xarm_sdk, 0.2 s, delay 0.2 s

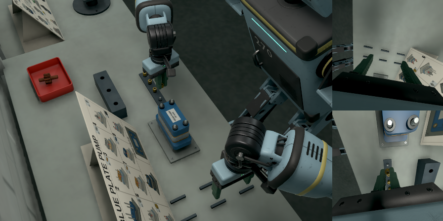R 450 -130 113, 0 0 -100, 99 16 0, 12. L 473 324 198, 0 0 -100, 100 1 0, 78. Base. Camera 775 598 992, -26 -55 -79, -90 44 -1
right.set_servo_cartesian([450.2, -129.6, 112.9, 179.9, 0.0, 99.3])
right.set_gripper_position(94)
left.set_servo_cartesian([473.0, 323.8, 198.1, -179.9, -0.2, 90.6])
left.set_gripper_position(602)
base.move(0.0, 0.0, 0.0)

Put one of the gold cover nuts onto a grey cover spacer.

right.set_servo_cartesian([454.9, -93.0, 154.8, 180.0, 0.1, 147.9])
right.set_gripper_position(0)
left.set_servo_cartesian([473.0, 323.9, 197.8, -179.9, -0.2, 90.6])
